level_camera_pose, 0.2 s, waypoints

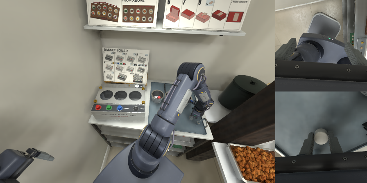R 439 736 381, 0 100 0, 61 0 80, 31. L -312 383 -3, 0 100 0, 40 0 92, 110. Base. Head -47 48. Camera 766, 0 75 67, 100 0 0
R610684345500600500561500580031 L422596249500600500540500592110 B500500500 E500500

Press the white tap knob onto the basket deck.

R610674345500600500561500580000
